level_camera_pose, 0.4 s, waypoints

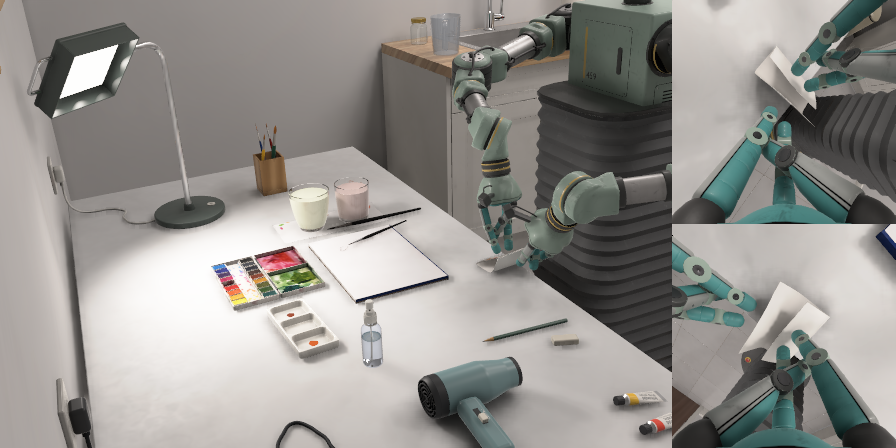R 312 704 1405, 9 97 -23, -50 24 83, 30, tips 0 34 130, 12 12 155, -16 8 156. L 345 704 1347, -24 76 60, -13 -64 76, 29, tips 0 -34 130, 11 -12 155, -15 -8 155. Camera 753, -3 41 91, 100 8 0
R578676601509597477450524583030t500500500i500500500m500500500 L586676587476576560487436576029t500500500i500500500m500500500

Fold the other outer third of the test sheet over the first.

R576678602510597478444524579030m500501500 L584675589472576558482436575027t500499499i504498500
